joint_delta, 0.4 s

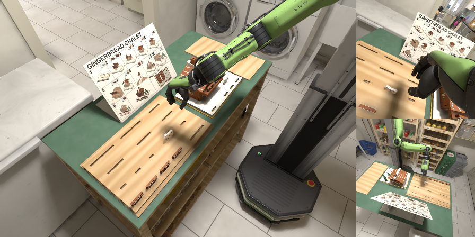R joints 10 37 90 -92 92, 476 -494 206, 17 1 -99, -4 -100 -1, 29, tips 15 25 124, 24 68 125, 6 69 125, -10 40 66. Torso joints 942. Base. Camera 920 -130 836, -48 -39 -78, -62 78 -1

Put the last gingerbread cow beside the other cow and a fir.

R498501502500501501t500500500i500500500m500500500r500501499 B513500500
